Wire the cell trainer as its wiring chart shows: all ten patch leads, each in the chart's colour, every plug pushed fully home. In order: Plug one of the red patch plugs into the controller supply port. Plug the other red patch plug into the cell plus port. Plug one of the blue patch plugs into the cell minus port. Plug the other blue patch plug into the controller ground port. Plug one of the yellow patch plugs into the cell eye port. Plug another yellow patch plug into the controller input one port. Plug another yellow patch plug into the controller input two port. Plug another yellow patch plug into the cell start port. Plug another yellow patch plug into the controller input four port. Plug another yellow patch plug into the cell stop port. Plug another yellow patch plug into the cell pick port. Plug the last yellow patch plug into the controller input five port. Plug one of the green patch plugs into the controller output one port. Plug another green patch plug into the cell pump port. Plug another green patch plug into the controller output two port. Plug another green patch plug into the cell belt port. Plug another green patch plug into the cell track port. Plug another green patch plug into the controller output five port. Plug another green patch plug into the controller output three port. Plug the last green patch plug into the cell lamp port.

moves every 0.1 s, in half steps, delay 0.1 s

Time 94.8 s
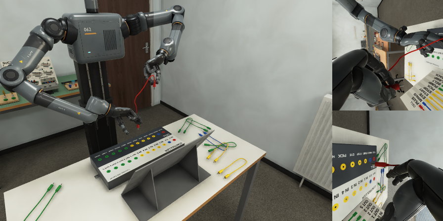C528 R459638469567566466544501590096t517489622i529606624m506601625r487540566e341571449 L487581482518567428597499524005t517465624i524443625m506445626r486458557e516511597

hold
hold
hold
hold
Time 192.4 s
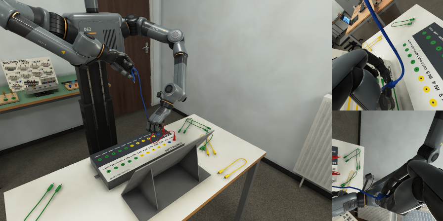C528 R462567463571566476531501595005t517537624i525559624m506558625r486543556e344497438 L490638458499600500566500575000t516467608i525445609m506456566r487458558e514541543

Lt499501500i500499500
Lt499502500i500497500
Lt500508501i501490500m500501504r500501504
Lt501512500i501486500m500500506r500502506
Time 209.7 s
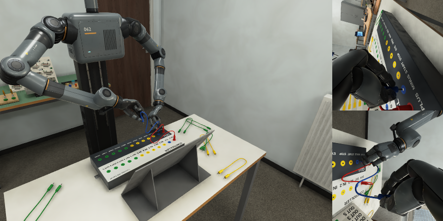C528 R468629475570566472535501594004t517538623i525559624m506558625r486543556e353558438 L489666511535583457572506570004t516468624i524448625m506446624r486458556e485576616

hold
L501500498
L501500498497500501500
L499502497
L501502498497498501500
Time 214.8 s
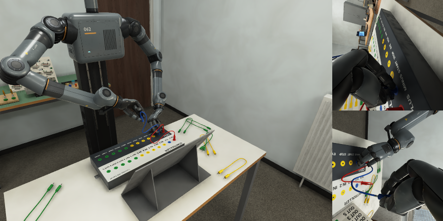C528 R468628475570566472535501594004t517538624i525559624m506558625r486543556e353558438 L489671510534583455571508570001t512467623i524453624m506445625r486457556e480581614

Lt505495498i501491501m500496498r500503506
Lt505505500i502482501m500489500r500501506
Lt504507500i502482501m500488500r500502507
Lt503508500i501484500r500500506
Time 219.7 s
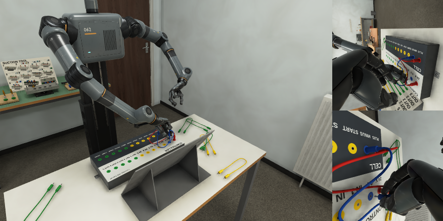C528 R505664487555579473534508594004t517538624i525559624m506558625r486543556e405570460 L521635535524568431595499532025t517474623i525433625m506433624r487460567e489553630

hold
hold
hold
R503500499502502504500
R504502498504502505500
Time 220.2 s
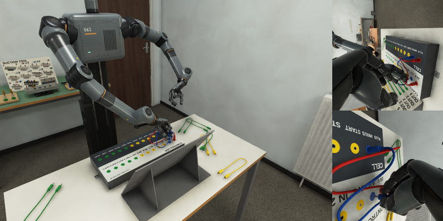C528 R505665487555579473534508594004t517538624i525559624m506558625r486543556e405571461 L521635535524568431595499532025t517474623i525433625m506433624r487460567e489553630

R504502498505500508500
R502500497505500508500
R504498498505500508500
R504500498503500507500
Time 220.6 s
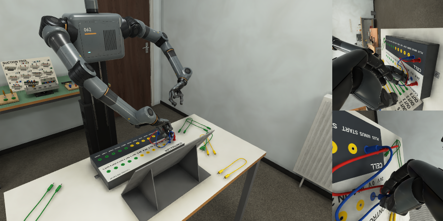C528 R506665487551582476534506594004t517538624i525559624m506558625r486543556e409567462 L521635535524568431595499532025t517474623i525433625m506433624r487460567e489553630

R501500498502500504500
hold
hold
hold
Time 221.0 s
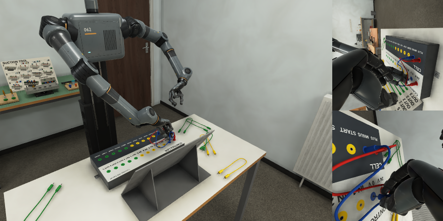C528 R506665487549584478534505594004t517538624i525559624m506558625r486543556e411565463 L521635535524568431595499532025t517474623i525433625m506433624r487460567e489553630

hold
R502502501
hold
R500502500
R500504500
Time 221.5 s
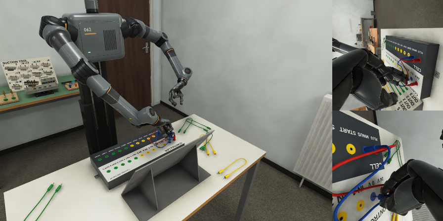C528 R506666487549584478534505594004t517538624i525559624m506558625r486543556e412566463 L521635535524568431595499532025t517474623i525433625m506433624r487460567e489553630

R500504500
R500504500
R501506498
R501506498
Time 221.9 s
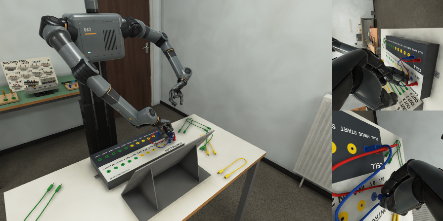C528 R506666487549584478534505594004t517538624i525559624m506558625r486543556e412566464 L521635535524568431595499532025t517474623i525433625m506433624r487460567e489553630

R500506500
hold
hold
hold
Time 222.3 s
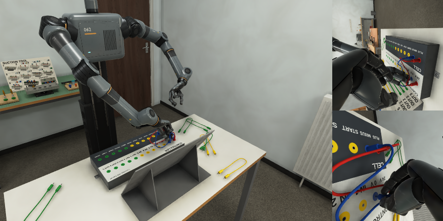C528 R506667487549584478534505594004t517538624i525559624m506558625r486543556e412567465 L521635535524568431595499532025t517474623i525433625m506433624r487460567e489553630

Rt502516494i499493498m500491496r500500501
Rt503524490i499489496m500487494
Rt503526489i499488496
R500502500
R500504500t503525489r500500499
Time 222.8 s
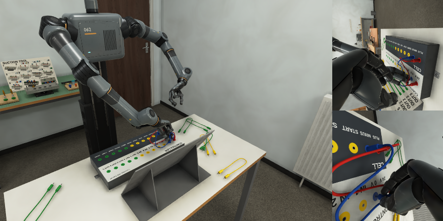C528 R506667487549584478534505594003t517539623i524558624m506558625r486543557e412567465 L521635535524568431595499532025t517474623i525433625m506433624r487460567e489553630

R500508500m500486493
R502508501
R502508501
R501508498
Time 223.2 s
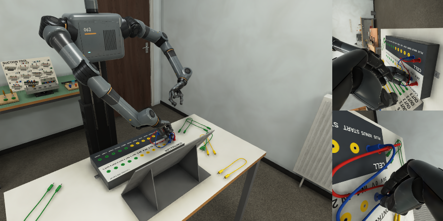C528 R506668487549584478534505594002t517539623i524558624m506558625r486543556e412568465 L521635535524568431595499532025t517474623i525433625m506433624r487460567e489553630

R501510498
R501512498
R501512498
R501514498
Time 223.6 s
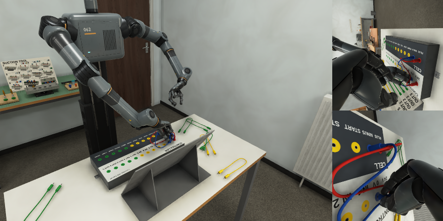C528 R506669487549584478534505594002t517539623i524558624m506558625r486543556e412568466 L521634535524568431595499532025t517474623i525433625m506433624r487460567e489553630

R501516498
R501516498
R503514499
R503512499
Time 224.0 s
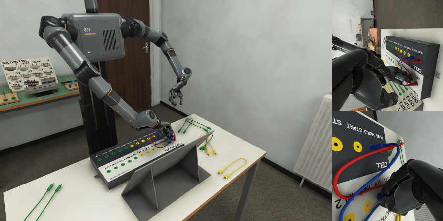C528 R506670487549584478534505594002t517539623i524558624m506558625r486543556e412569468 L521634535524568431595499532025t517474623i525433625m506433624r487460567e489553630

hold
hold
R503510499
R503506499
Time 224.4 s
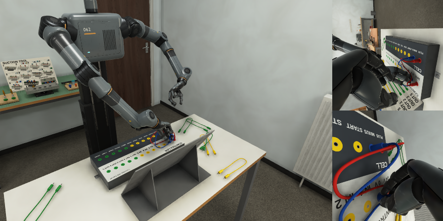C528 R506670487549584478534505594002t516539623i524558624m506558625r486543556e412569468 L521634535524568431595499532025t517474623i525433625m506433624r487460567e489553630

R503504499
R503502499
hold
R502500501
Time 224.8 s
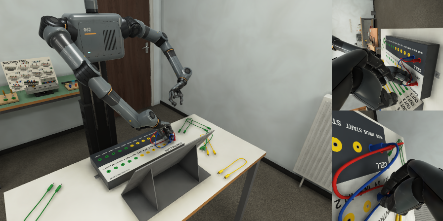C528 R506670487549584478534505594002t517539623i524558624m506558625r486543556e412569467 L521635535524568431595499532025t517474623i525433625m506433624r487460567e489553630

Rt502517493i500493497m500492496r500499502
Rt501501498i500502499m500502498r500499505
Rt500489500i501509500m500508499r500498509
Rt500487501i501509501m500509500r500499508
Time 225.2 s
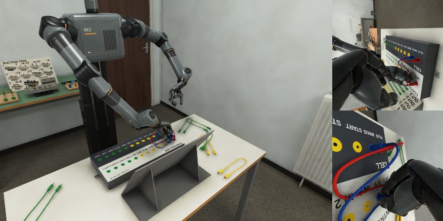C528 R506670487549584478534505594005t517538623i525559624m506560624r487541560e412569467 L521635534524568431595499532025t517474623i525433625m506433624r487460567e489553630

R500500500t499487501i501508501m500509501
Rt500495500i500503500m500506501r500500502
Rm500505501
Rt500501500i500499500
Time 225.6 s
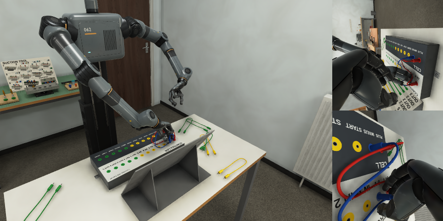C528 R506670487549584478534505594026t517526623i525568624m506568625r487541566e412569467 L521635535524568431595499532025t517474623i525433625m506433624r487460567e489553630

Rt500501500
hold
Rm500501500
hold
R499500502m500501500 L501500498
R490494505m500500501 L505498491501494506500
R479484508m500499500 L513498482503486511500
R471474508 L520498475504478517500
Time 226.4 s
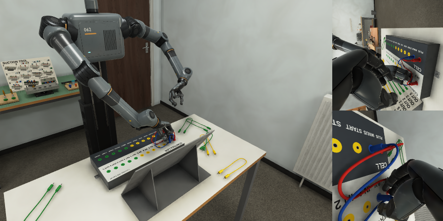C528 R506669487549584478534505594025t517526624i525567625m506569625r487540566e411568466 L522634534524569431594500533025t517474623i525433625m506433624r487460567e490554630

R469466509 L523498470506474520500
R473458509 L525498466506474520500
R478452510 L526498465506472520500
R483450508m500499500 L525498466506472520500
